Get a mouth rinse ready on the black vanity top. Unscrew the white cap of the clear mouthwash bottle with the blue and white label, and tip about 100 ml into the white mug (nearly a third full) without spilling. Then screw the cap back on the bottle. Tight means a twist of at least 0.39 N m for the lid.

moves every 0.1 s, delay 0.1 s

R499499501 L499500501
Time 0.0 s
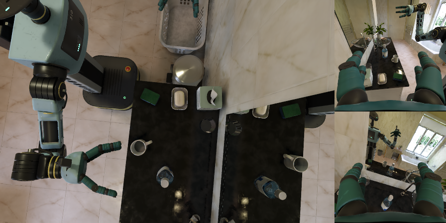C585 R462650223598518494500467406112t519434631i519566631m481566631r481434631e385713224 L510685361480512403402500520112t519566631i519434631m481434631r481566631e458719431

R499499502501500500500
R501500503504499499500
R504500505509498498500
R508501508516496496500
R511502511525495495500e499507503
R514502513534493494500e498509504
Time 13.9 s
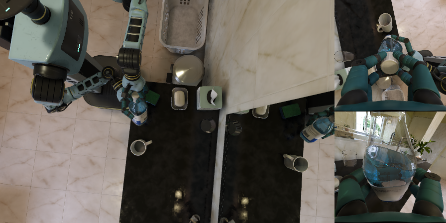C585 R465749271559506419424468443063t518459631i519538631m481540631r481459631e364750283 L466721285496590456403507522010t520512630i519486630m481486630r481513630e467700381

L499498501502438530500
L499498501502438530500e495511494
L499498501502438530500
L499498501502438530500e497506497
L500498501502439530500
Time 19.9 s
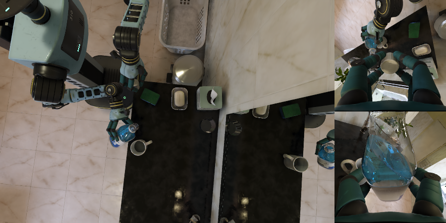C585 R445751241513521403430433476066t519457631i519539631m481540631r481456631e363749288 L468703294496589455555539573014t519514630i519484631m481484631r481514630e469694383

R478521473500515516500e511505499
R478529472499515516500e511505496
R478534473499513515500
R479537475500511512500
R482535479500508509500
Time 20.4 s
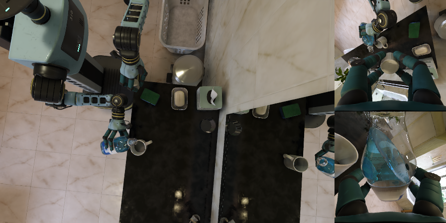C585 R436761229487520403444418491066t519457631i519539631m481540631r481456631e367751288 L468703294496589455555539573014t519514630i519484631m481484631r481514630e469694383

R486530484501506506500
R491519491
hold
hold
R499499501500500500500
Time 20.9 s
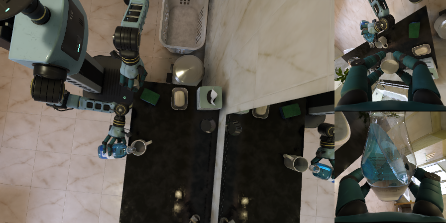C585 R430773222477519404451413495066t519457631i519539631m481540631r481456631e368751287 L468703294496589455555539573014t519514630i519484631m481484631r481514630e469694384

hold
hold
R498498501500500504500
R497498500499500508500
R496499500499500512500
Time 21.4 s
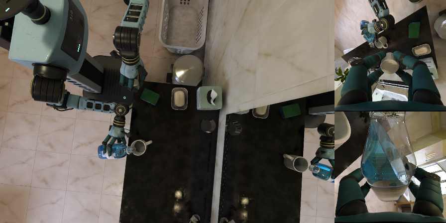C585 R430773222477519405451413495066t519457631i519539631m481540631r481456631e368751287 L468703294496589455555539573014t519514630i519484631m481484631r481514630e469694383

R495499500498500513500
R495498501498500513500
R496497501498500512500
R497497501499500509500t500511499i500486498m500485499r500518499
R498496501499500506500
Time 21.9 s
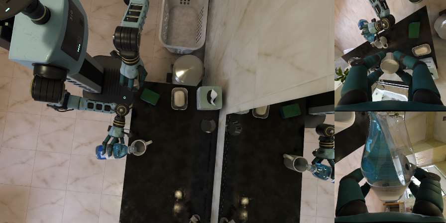C585 R429773222474512404468405497066t519457631i519539631m481540631r481456631e368751286 L468703294496589455555539573014t519514630i519484631m481484631r481514630e469694383

R498496501
R498496501500500503500
R498496501
R499496501500500502500
R499496501499500502500
